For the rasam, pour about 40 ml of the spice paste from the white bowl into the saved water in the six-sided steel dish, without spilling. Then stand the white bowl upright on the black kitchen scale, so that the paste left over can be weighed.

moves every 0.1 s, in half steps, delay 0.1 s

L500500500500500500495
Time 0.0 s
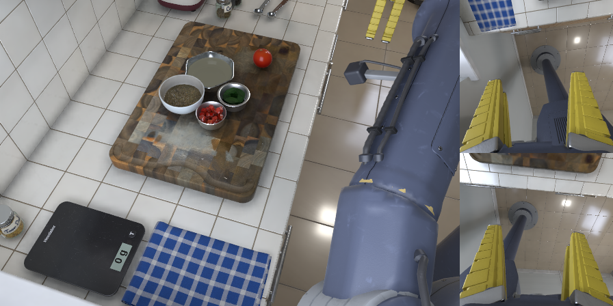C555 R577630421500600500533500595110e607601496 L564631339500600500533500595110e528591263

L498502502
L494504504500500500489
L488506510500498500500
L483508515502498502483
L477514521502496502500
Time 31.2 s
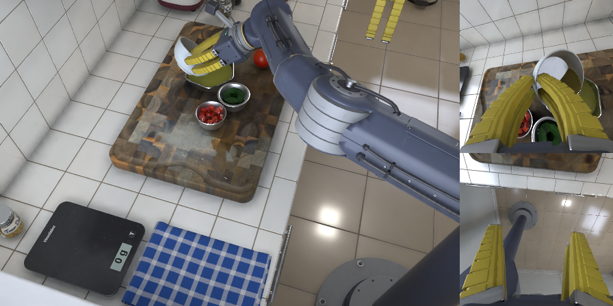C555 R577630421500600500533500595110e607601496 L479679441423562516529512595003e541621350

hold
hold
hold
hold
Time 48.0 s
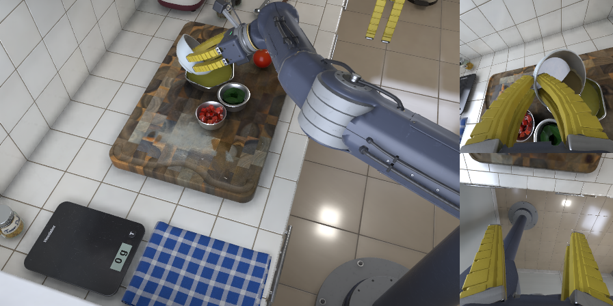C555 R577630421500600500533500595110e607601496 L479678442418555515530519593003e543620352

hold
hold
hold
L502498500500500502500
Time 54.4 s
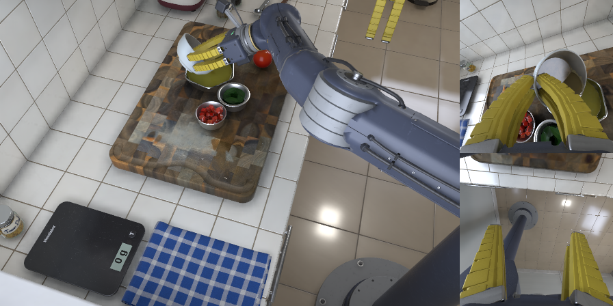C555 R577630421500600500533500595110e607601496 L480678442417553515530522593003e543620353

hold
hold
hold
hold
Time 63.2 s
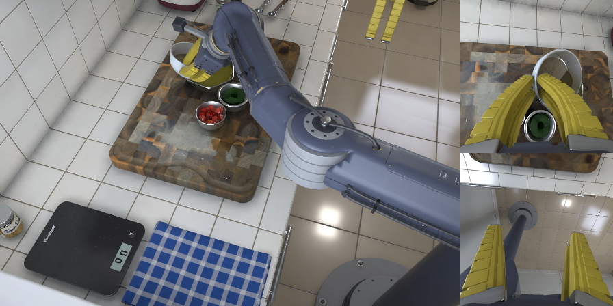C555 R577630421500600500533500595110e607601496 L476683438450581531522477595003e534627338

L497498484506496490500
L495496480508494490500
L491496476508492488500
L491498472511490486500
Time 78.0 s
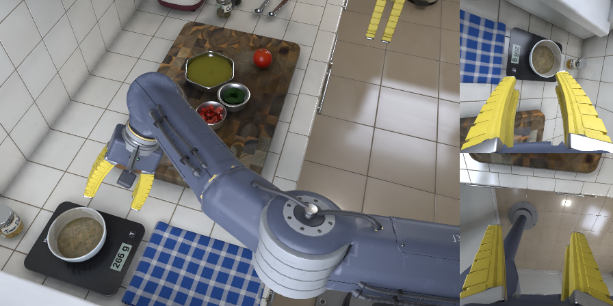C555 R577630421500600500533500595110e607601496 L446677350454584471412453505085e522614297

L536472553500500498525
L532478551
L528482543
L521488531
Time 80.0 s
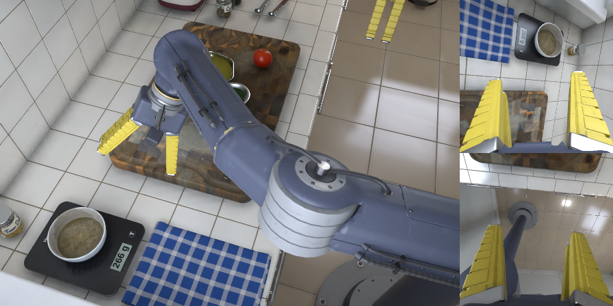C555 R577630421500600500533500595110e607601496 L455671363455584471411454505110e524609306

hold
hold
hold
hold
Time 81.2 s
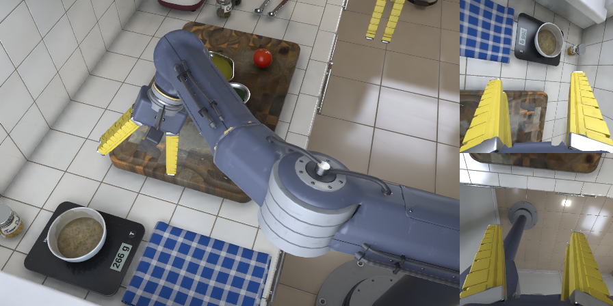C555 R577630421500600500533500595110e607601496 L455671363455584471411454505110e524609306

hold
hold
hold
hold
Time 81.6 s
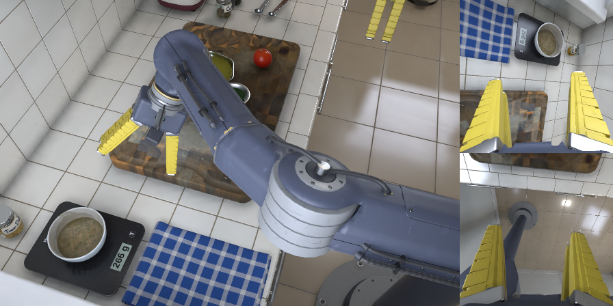C555 R577630421500600500533500595110e607601496 L455671363455584471411454505110e524609306

hold
hold
hold
hold
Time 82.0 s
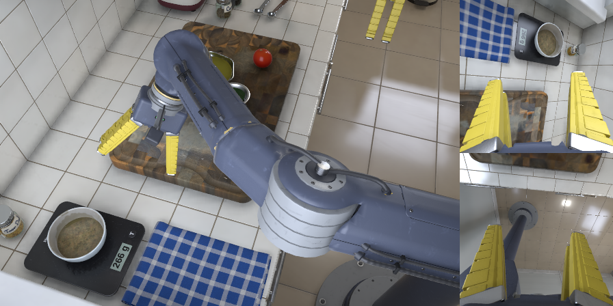C555 R577630421500600500533500595110e607601496 L455671363455584471411454505110e524609306

hold
hold
hold
hold
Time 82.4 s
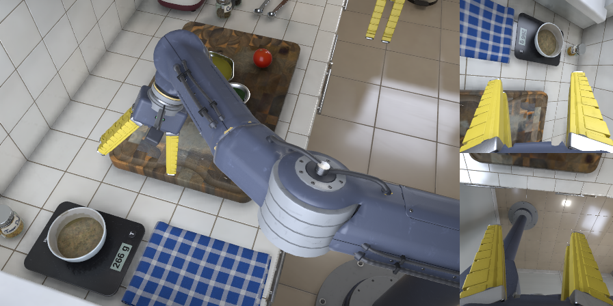C555 R577630421500600500533500595110e607601496 L455671363455584471411454505110e524609306

hold
hold
hold
hold
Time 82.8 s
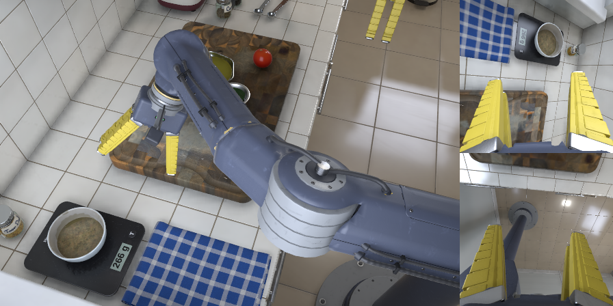C555 R577630421500600500533500595110e607601496 L455671363455584471411454505110e524609306

hold
hold
hold
hold
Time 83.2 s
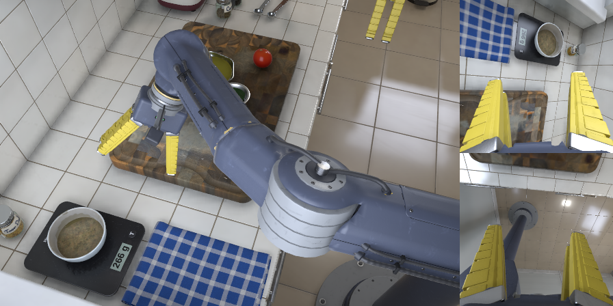C555 R577630421500600500533500595110e607601496 L455671363455584471411454505110e524609306

hold
hold
hold
hold
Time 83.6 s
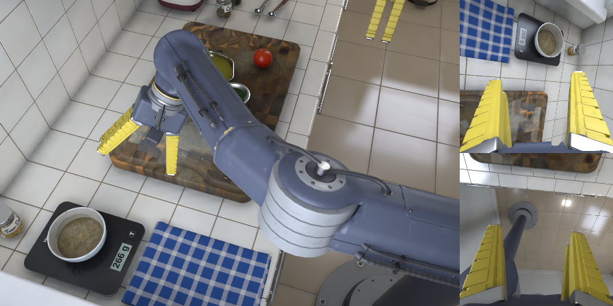C555 R577630421500600500533500595110e607601496 L455671363455584471411454505110e524609306

done
